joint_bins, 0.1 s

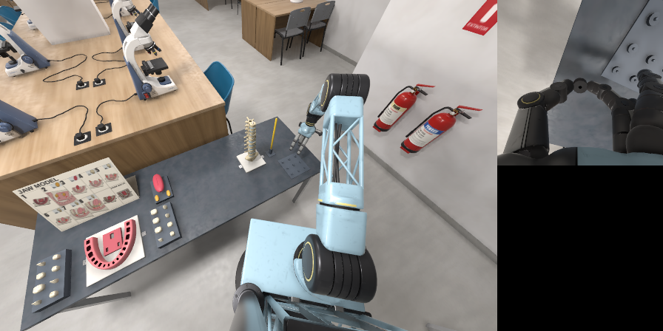R joints 0 64 -5 75 7 40 -157, 861 -42 80, 1 0 -100, -87 50 -1, 21, tips 0 -23 175, 30 106 171, 0 21 178, -30 107 169. Torso joints 580. Camera 9 215 998, 54 9 -84, 16 -99 0

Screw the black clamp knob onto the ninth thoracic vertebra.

128 128 128 128 128 128 128 11 128 128 128 128 128 128 128 128 128 128 126 129 128
